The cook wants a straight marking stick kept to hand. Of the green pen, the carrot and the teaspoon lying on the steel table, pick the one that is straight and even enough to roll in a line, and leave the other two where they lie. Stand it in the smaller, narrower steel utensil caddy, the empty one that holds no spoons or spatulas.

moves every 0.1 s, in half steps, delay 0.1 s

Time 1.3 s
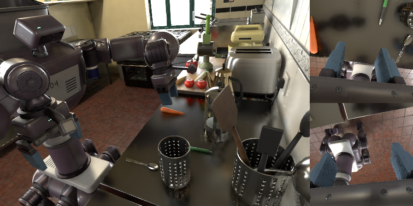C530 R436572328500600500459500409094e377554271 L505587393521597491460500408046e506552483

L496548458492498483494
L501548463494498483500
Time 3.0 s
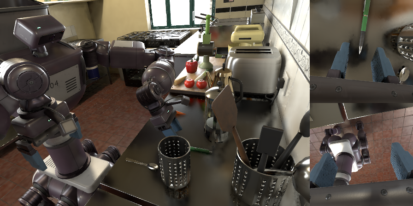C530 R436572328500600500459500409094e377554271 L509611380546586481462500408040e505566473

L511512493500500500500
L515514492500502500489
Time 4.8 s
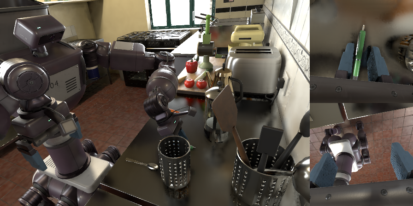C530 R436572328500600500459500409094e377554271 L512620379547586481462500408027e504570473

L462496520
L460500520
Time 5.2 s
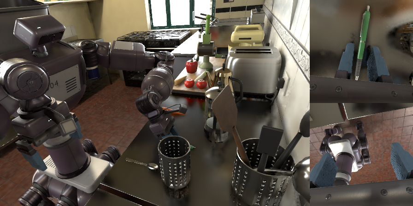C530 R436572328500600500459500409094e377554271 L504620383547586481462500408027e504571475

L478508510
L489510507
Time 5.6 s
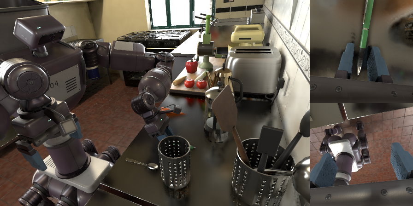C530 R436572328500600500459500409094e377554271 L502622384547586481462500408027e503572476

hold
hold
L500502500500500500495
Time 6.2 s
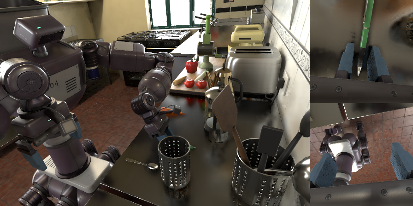C530 R436572328500600500459500409094e377554271 L502622384547586481462500408022e503572476

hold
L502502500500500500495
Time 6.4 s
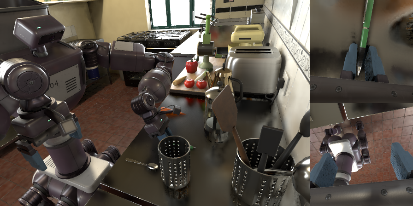C530 R436572328500600500459500409094e377554271 L502622384547586481462500408017e503572476

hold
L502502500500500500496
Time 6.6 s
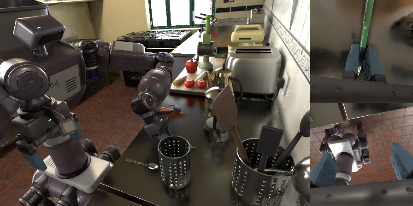C530 R436572328500600500459500409094e377554271 L502622384547586481462500408012e503572476

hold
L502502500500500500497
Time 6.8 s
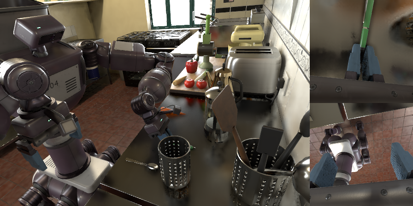C530 R436572328500600500459500409094e377554271 L502622384547586481462500408009e503572476

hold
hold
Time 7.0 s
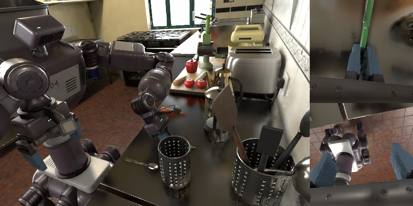C530 R436572328500600500459500409094e377554271 L502622384547586481462500408008e503572476

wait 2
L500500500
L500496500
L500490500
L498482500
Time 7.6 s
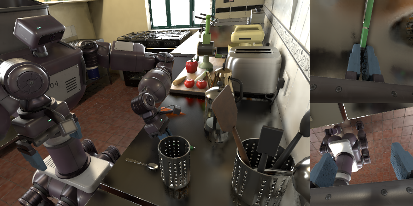C530 R436572328500600500459500409094e377554271 L502621384547586481462500408008e504572476

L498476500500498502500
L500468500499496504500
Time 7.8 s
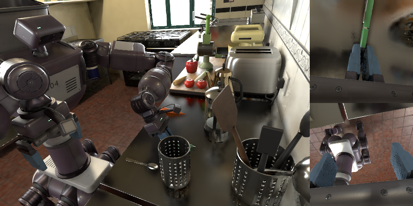C530 R436572328500600500459500409094e377554271 L501619384546587481462500407008e504571476

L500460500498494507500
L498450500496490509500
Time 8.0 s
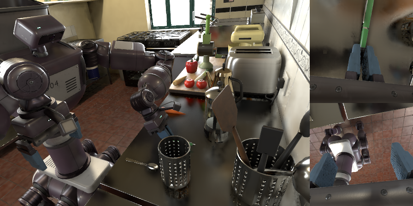C530 R436572328500600500459500409094e377554271 L502616384545587481463499407008e504569476

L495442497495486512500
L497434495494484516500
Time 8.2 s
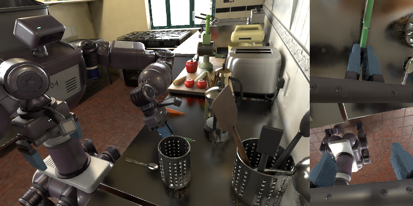C530 R436572328500600500459500409094e377554271 L501609384542589481468495405008e505566476

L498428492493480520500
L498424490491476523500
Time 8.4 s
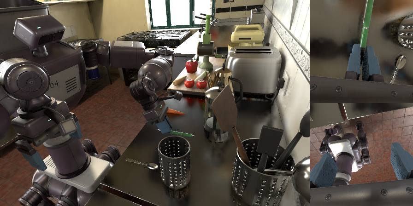C530 R436572328500600500459500409094e377554271 L501604383539590482473492404008e505564475

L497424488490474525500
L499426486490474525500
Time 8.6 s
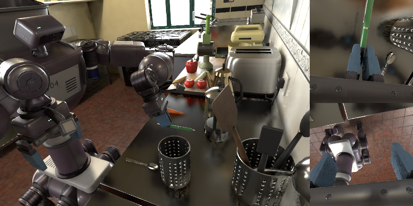C530 R436572328500600500459500409094e377554271 L501596382533593482482487402008e506561474

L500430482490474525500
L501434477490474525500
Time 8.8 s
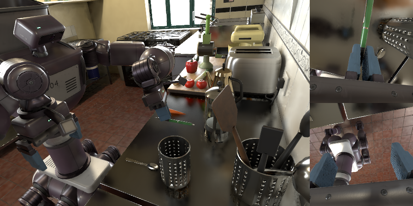C530 R436572328500600500459500409094e377554271 L501587380525595481495481402008e506559473

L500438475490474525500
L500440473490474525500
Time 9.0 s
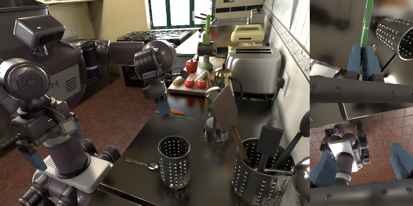C530 R436572328500600500459500409094e377554271 L501581378518596479506478403008e506557471

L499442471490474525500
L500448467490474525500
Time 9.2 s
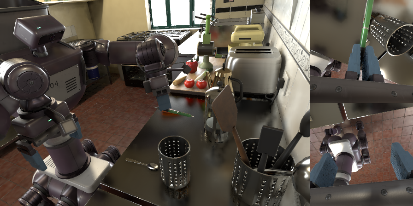C530 R436572328500600500459500409094e377554271 L500575375511597477517475405008e506555468

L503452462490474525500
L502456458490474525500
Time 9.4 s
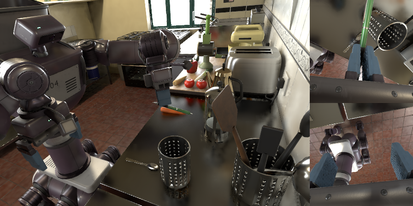C530 R436572328500600500459500409094e377554271 L501571372507597475525474407008e506554465

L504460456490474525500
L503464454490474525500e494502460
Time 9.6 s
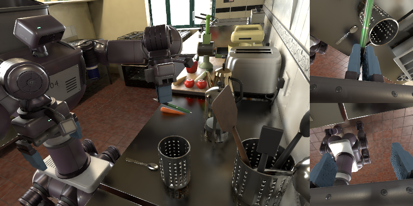C530 R436572328500600500459500409094e377554271 L501566367499596471538474411008e506553461

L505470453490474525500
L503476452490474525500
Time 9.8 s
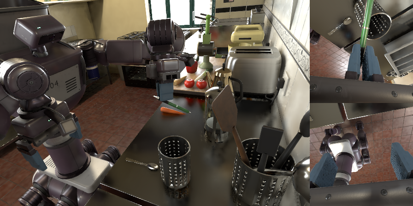C530 R436572328500600500459500409094e377554271 L501563363495595469546475415008e505554457

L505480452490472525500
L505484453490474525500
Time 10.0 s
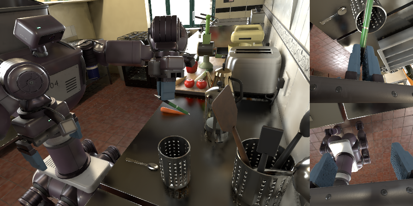C530 R436572328500600500459500409094e377554271 L502561359489593465556476420008e504554453

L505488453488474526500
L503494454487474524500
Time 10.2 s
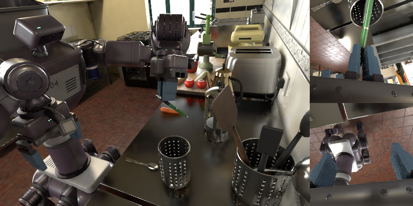C530 R436572328500600500459500409094e377554271 L502559354484591461565479427008e503555450

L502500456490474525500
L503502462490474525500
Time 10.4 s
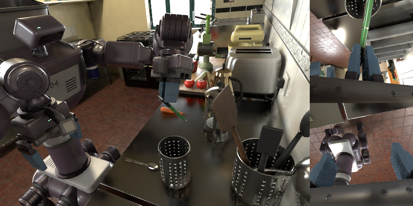C530 R436572328500600500459500409094e377554271 L503559349481587455573482434008e503556447

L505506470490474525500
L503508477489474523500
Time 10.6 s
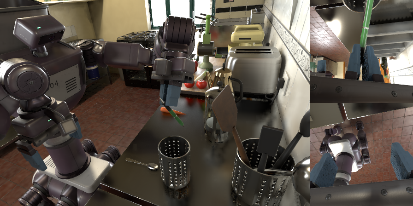C530 R436572328500600500459500409094e377554271 L503559345477583449581488443008e502558446

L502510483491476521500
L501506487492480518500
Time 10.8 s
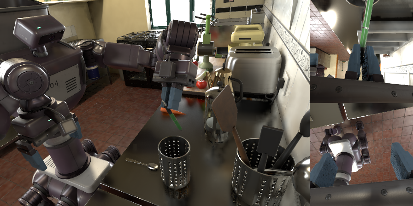C530 R436572328500600500459500409094e377554271 L503560343475580446586492449008e502561446

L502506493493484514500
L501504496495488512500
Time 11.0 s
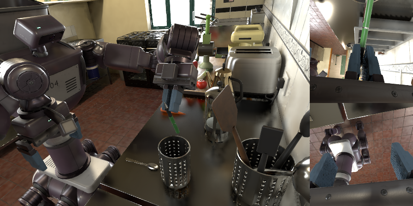C530 R436572328500600500459500409094e377554271 L504561342474577441590497456008e502563447

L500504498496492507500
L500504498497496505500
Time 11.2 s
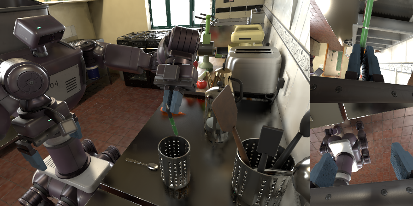C530 R436572328500600500459500409094e377554271 L504561342474575440591499459008e502564447

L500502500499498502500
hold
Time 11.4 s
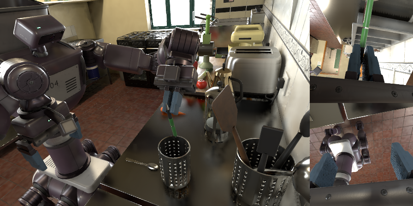C530 R436572328500600500459500409094e377554271 L504561342473574439592500460008e501565447

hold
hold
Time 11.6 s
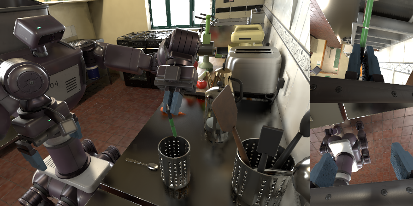C530 R436572328500600500459500409094e377554271 L504561342473574439592500460008e501565447

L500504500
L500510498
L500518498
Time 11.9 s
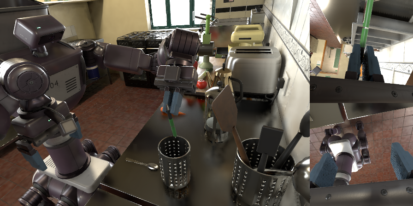C530 R436572328500600500459500409094e377554271 L504562342473574439592500460008e501565447

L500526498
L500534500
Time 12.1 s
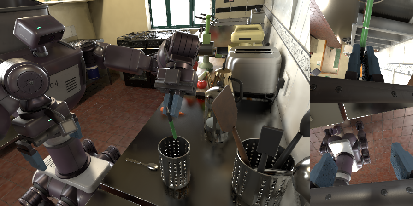C530 R436572328500600500459500409094e377554271 L504564342473574439592500460008e501567448

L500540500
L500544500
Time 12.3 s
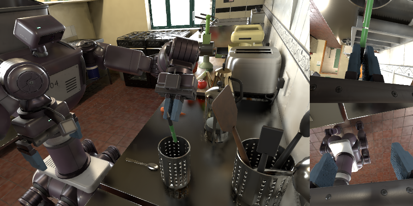C530 R436572328500600500459500409094e377554271 L504569342473574439592500460008e501569448

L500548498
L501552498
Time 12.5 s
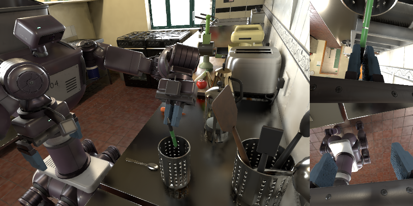C530 R436572328500600500459500409094e377554271 L503573342473574439592500460008e501571449

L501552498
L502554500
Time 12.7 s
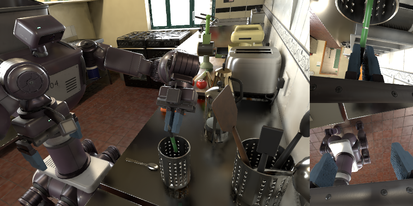C530 R436572328500600500459500409094e377554271 L504578341473574439592500460008e500574450

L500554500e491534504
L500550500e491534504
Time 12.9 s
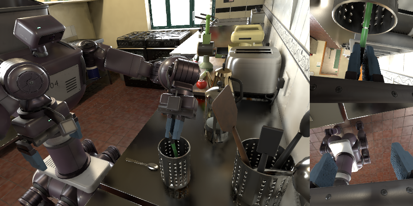C530 R436572328500600500459500409094e377554271 L504585341473574439592500460008e499577450

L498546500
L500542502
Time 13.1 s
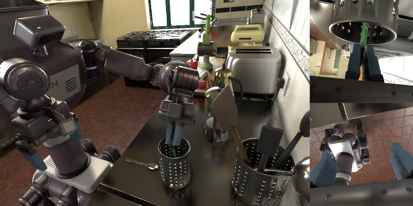C530 R436572328500600500459500409094e377554271 L504589341473574439592500460008e498581451

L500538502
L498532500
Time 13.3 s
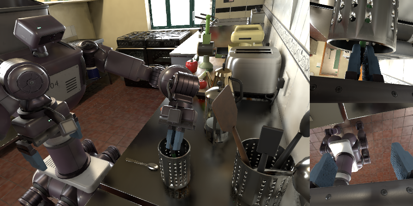C530 R436572328500600500459500409094e377554271 L504592341473574438592500460008e498582451

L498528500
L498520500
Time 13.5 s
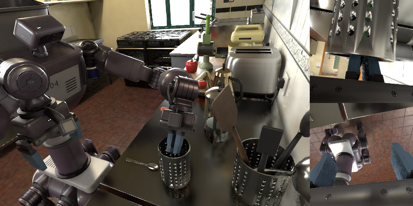C530 R436572328500600500459500409094e377554271 L503595341473574439592500460008e497584452

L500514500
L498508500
